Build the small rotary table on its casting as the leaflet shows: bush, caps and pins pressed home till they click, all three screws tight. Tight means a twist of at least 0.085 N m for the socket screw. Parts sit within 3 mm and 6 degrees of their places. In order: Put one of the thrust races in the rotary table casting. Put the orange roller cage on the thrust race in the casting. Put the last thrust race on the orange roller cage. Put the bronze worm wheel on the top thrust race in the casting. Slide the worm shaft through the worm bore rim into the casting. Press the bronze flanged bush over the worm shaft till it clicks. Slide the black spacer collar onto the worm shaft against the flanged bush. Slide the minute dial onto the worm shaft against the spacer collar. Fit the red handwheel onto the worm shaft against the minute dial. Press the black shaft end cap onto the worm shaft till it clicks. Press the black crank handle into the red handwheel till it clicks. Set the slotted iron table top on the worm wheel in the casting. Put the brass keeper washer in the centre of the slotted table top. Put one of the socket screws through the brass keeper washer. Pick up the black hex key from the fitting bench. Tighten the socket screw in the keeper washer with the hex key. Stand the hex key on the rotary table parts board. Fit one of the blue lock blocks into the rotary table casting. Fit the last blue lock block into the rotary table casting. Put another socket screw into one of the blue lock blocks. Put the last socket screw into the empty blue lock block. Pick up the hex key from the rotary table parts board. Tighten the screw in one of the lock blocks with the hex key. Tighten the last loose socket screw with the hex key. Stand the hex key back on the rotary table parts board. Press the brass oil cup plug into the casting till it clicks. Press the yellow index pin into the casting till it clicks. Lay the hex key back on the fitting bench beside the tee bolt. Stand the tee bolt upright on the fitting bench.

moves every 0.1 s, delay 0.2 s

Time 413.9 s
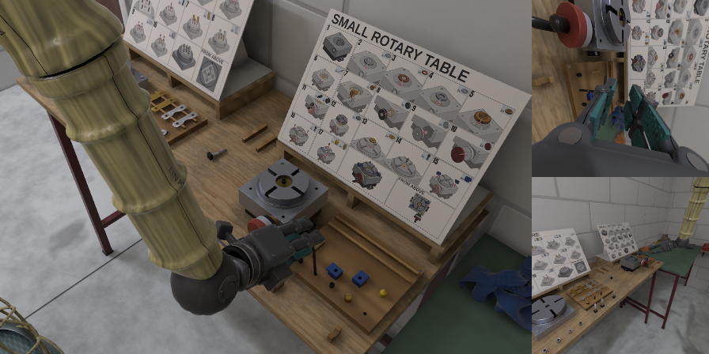C546 R514658373559548565553416513024e438519348

R501496503485490494500e492497533
R500497503486489495500
R500499502486488496500
R501499502487487497500
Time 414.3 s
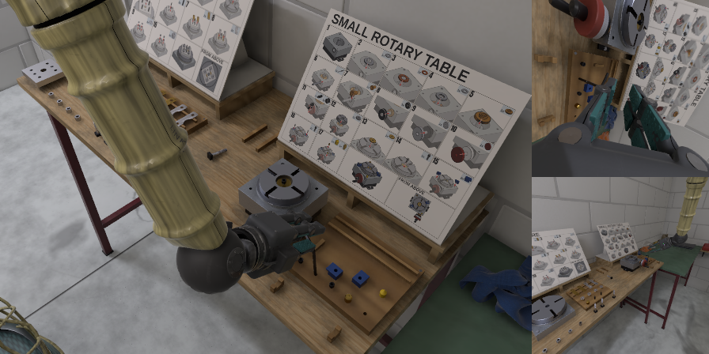C546 R515656374556556561540417540024e434517362

R501499502487486497500
R500500502487486497500
R501499503487486497500
R501499503487487497500
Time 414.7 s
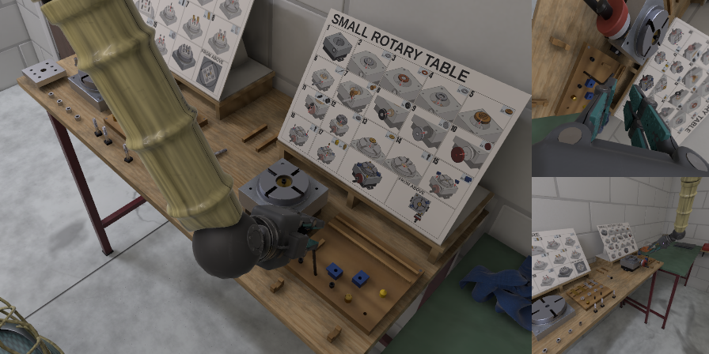C546 R515656375546566559525426563024e432517372

R500499502487487497500
R500499501486487497500
R500499501486486497500
R501499502487486497500
